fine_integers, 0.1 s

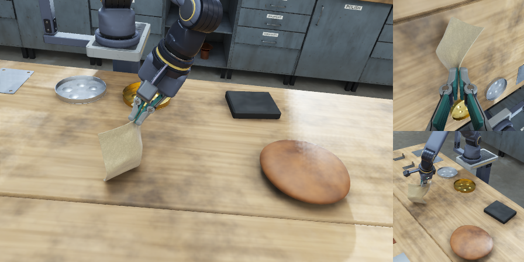R 559 134 151, -9 -41 -91, -19 -89 42, 2. Camera 1067 214 499, -80 5 -59, -1 99 11
55889,13412,15074,26904,-2796,-690,158

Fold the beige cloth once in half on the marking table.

56151,16090,14090,25969,-2710,-754,0
